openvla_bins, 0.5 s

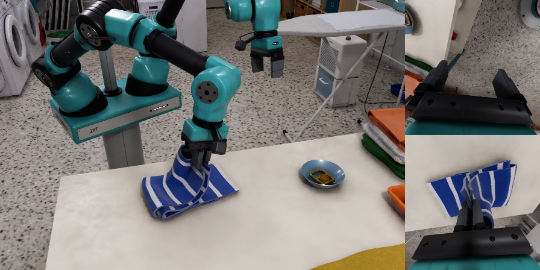R -7 63 892, -17 88 45, -88 6 -46, 6. L 198 -198 1134, 11 92 38, -42 -31 85, 92. Camera 1513, -2 -84 -54

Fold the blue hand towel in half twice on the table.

130 129 129 128 128 128 19 128 128 128 128 128 128 250
